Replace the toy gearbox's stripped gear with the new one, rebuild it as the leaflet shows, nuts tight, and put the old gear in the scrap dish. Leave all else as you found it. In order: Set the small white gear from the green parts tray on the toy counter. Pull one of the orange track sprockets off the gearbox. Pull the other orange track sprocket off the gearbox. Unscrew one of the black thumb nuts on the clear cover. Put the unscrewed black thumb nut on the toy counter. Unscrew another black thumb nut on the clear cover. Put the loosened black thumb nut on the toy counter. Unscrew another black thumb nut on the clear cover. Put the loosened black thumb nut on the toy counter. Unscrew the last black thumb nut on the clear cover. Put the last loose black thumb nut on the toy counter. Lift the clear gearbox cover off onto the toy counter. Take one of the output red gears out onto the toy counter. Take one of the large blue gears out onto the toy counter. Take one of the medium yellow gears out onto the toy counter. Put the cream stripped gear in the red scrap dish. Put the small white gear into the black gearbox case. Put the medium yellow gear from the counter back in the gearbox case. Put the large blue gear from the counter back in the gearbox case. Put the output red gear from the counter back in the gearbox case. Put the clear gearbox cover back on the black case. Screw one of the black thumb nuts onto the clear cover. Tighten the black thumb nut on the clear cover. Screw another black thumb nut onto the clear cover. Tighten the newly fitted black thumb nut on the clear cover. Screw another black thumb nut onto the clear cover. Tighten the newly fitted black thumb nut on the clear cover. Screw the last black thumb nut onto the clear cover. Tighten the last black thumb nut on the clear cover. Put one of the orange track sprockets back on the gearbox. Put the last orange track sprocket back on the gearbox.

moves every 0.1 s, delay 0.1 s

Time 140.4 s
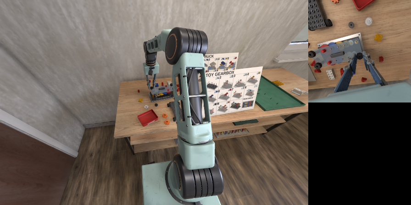C548 R491623406499600498406499465023e518528328 E492548

R499499501500451501500
R499499501500451500500
R499499501500452500500
R499499501500451501500
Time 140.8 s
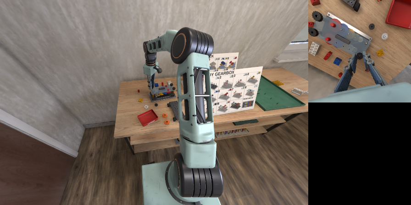C548 R492623406501600498456498410023e523529330 E492548

R499499501500451501500
R499499501500451500500
R499499501500452500500
R499499500499450501500
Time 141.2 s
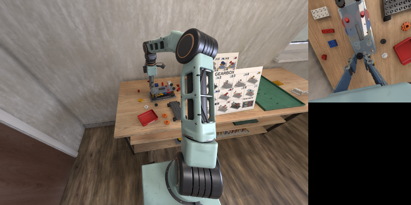C548 R493623407503600499529498404023e527530331 E492548

R499499500499451501500
R499499500500451500500
R499499500500452500500
R499499500500452500500e513508505
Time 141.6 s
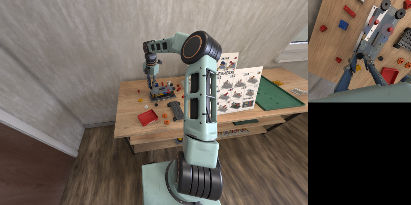C548 R493623408503600501587498450023e532532332 E492548

R499499500500453500500
R499499499499460500500
R499499499499467500500
R499499499500476500500
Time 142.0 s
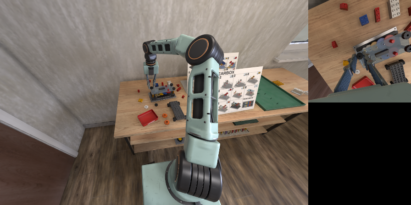C548 R492623408502600502599498513023e537535334 E492548

R499499500500485500500
R499499500500493500500
hold
hold
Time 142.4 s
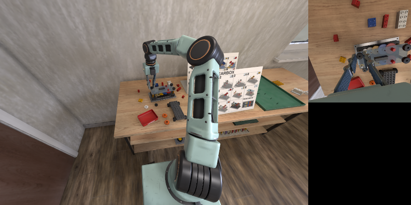C548 R492623408502600502594498533023e538537335 E492548

hold
hold
R499499500500500500514
R499499500500500501509
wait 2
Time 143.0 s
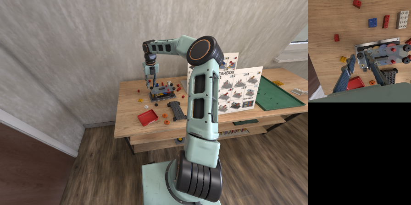C548 R491623409501600502594498533036e538537335 E492548

R501501499
hold
hold
hold
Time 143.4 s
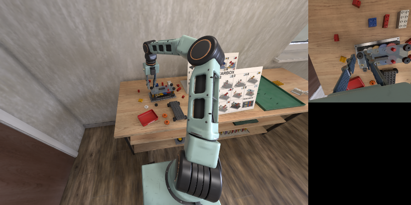C548 R491623408501600502594499533033e538536335 E492548

R500500500500505499500
R500500500500512499500
R500500500500520500500
R500499500500529500500
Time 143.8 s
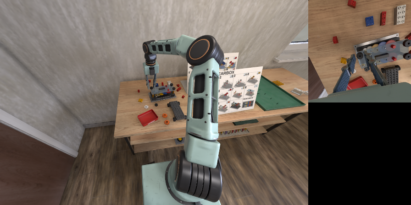C548 R492623408502600502598498521033e537536335 E492548

R500499500500538500500
R500499501500544500500
R501500501500547500500
R500500500500549500500
